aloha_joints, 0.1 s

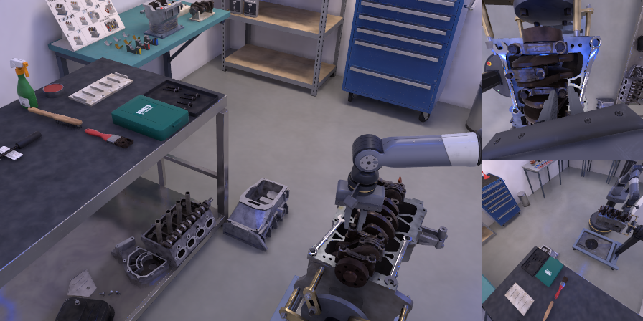R joints -18 53 48 0 80 93, 626 185 1015, -1 0 -100, 97 25 -1, 22. Torso joints 530. Base. Camera 482 1103 1864, 37 -71 -60, -88 -47 2
[-0.314, 0.916, 0.838, 0.001, 1.391, 1.627, 0.20, 0.530, 0.000, 0.000, 0.000]

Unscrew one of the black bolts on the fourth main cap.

[-0.314, 0.918, 0.836, 0.002, 1.391, 2.098, 0.20, 0.530, 0.000, 0.000, 0.000]
